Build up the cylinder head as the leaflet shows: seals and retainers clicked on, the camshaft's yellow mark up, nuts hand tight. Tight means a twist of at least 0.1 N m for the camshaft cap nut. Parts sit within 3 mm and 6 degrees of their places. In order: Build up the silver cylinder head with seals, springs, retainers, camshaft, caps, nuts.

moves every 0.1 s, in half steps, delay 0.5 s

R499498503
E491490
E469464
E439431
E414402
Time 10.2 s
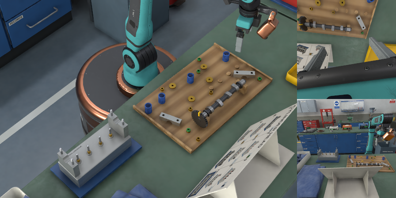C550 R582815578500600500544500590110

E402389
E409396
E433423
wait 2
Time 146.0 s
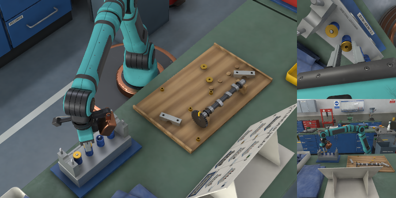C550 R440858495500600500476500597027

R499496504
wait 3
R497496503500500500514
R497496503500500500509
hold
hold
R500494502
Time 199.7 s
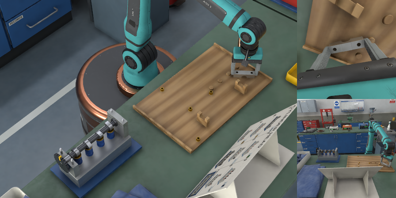C550 R592881597500600501400500509086

R498444502
R498458502
hold
hold
R500494502
hold
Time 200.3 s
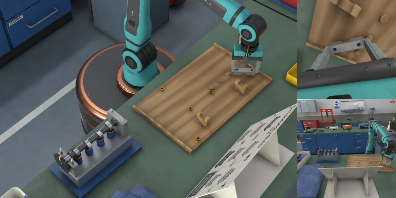C550 R592876597500600501400500509086

hold
R496480500
R490462495
R464448475
R434444453500502500500
R406448435500504500500
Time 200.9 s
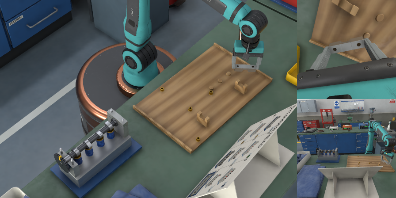C550 R592872597500600501400500509086

R389452425500508500500
R380458420498510500500
R376462420498512502500
R374466418498514502500
R376468417498516502500
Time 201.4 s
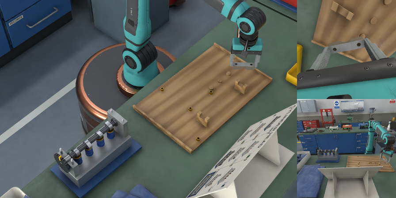C550 R588866594500600501400500509086

R376468415498518502500
R378466413498518502500
R377466414498518502500
R376466413498516500500
R376466413498516500500
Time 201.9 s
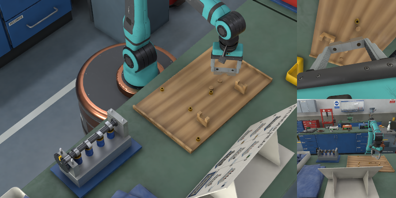C550 R566858578501600501401501515086

R374464416501516502500
R375462420501518502500
R374462420499518503500
R376462420499518503500
R376466418499518503500
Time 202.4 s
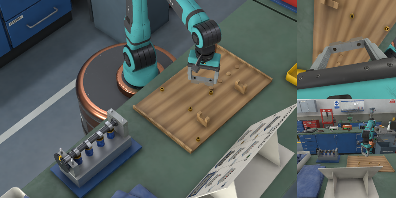C550 R543852561501600501404501526086

R376468415498518501500
R373468415498518501500
R373468417498516501500
R372468417499516503500
R373470417501516502500
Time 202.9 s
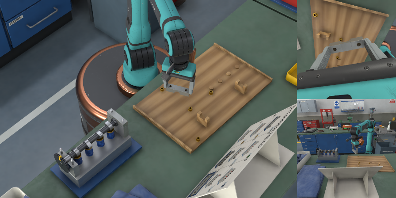C550 R519845545501600501407501537086

R373468416501518502500
R375468416500518500500
R375468418498518501500
R376468419498516501500
R375468420499516503500
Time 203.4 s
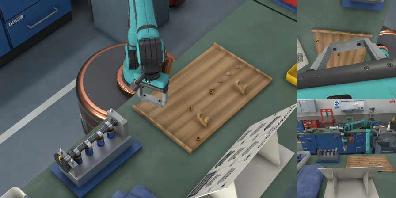C550 R495839529501600500412501547086

R375468418499516503500
R377470419498518501500
R377470417498518501500
R380472417498518501500
R380472416500516500500
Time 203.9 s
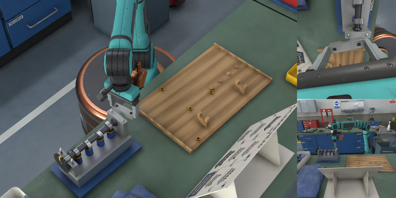C550 R471833512501600501418501557086

R381480416500512500500
R389508423500510500500
R404540437
R433566457499504501500
R459574476
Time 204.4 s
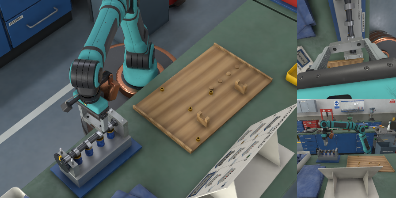C550 R447827495501600500425500566086

R482560490499502501500
R494542497
R499524501
R500514503
R499510504
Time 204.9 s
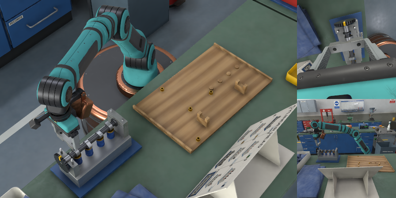C550 R427831481501600501430500571086

R499508504
hold
hold
hold
R500498503
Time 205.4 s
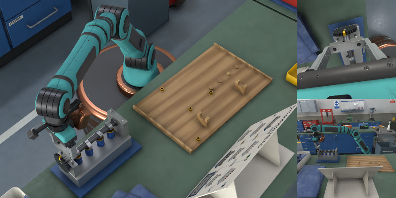C550 R425840479500600500430500572086

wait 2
R499504501
R499510501
R499518501
R499522501
R499528501
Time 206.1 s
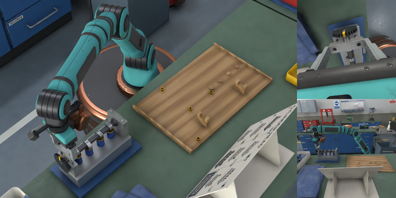C550 R425841479500600500430500572086

R500534500
R499534501
R499528501
R500518503
hold
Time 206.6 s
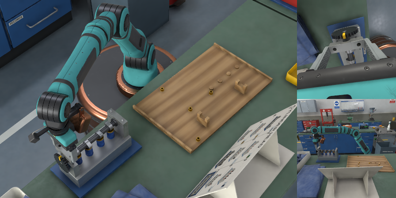C550 R425844479500600500430500572086

hold
hold
R499500501500500500514
R499500501500500500507
hold
